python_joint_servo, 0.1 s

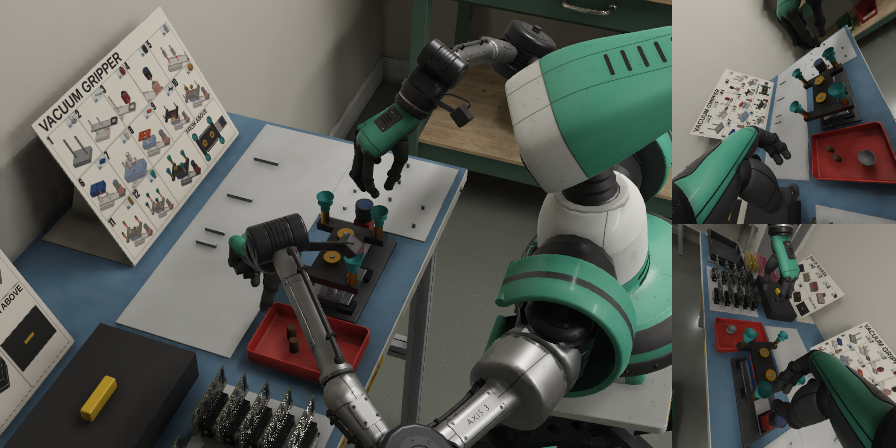R joints 96 53 -58 132 86 -82 34, 396 -63 183, 0 -1 -100, 71 71 -1, 13, tips 15 34 124, 23 61 126, 7 62 126, -10 40 66, -22 39 59. L joints 104 74 -72 117 102 -70 -18, 479 213 170, 14 8 -99, -50 87 0, 35, tips 15 -22 124, 24 -71 125, 6 -71 125, -10 -40 66, -22 -39 60. Torso joints 190. Base. Camera 28 1088 1169, 27 -70 -66, -93 -37 0
right.servo_j([1.679, 0.931, -1.020, 2.309, 1.502, -1.430, 0.590])
right.gripper.move(0.013)
right.move_thumb(0.015, 0.034, 0.124)
right.move_index(0.023, 0.061, 0.126)
right.move_middle(0.007, 0.062, 0.126)
right.move_ring(-0.010, 0.040, 0.066)
right.move_little(-0.022, 0.039, 0.059)
left.servo_j([1.808, 1.293, -1.260, 2.049, 1.782, -1.217, -0.317])
left.gripper.move(0.035)
left.move_thumb(0.015, -0.022, 0.124)
left.move_index(0.024, -0.071, 0.125)
left.move_middle(0.006, -0.071, 0.125)
left.move_ring(-0.010, -0.040, 0.066)
left.move_little(-0.022, -0.039, 0.060)
torso.move(0.190)
base.move(0.000, 0.000, 0.000)

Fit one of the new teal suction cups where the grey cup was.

right.servo_j([1.671, 1.024, -0.969, 2.278, 1.564, -1.442, 0.463])
right.gripper.move(0.039)
right.move_thumb(0.015, 0.019, 0.124)
right.move_index(0.023, 0.075, 0.126)
right.move_middle(0.007, 0.075, 0.125)
right.move_ring(-0.010, 0.040, 0.067)
right.move_little(-0.021, 0.039, 0.059)
left.servo_j([1.808, 1.292, -1.261, 2.049, 1.781, -1.216, -0.317])
left.move_thumb(0.014, -0.022, 0.124)
left.move_index(0.024, -0.072, 0.125)
